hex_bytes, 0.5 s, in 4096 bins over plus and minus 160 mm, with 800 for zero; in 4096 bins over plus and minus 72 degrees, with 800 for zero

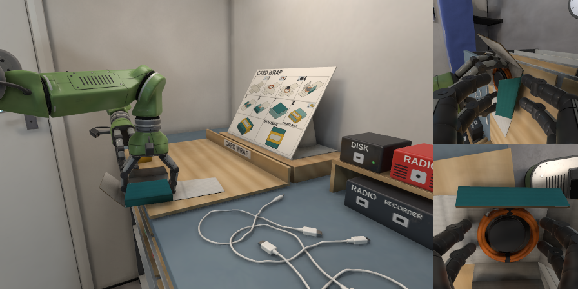R -175 278 611, -5 100 -2, -95 -5 -29, 90, tips 19 -53 147, 18 53 147, -18 53 147, -18 -52 146. L -249 231 689, 34 56 -75, -23 83 51, 40, tips 19 28 147, 18 -28 147, -18 -28 147, -18 28 146. Base. Camera 308, -1 27 96, 100 3 0

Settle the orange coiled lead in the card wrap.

7F77997FB7FB80176F47D8008008008008008008008008008007E580C800800800800800800AED800800800800800800800800800800800800800800800
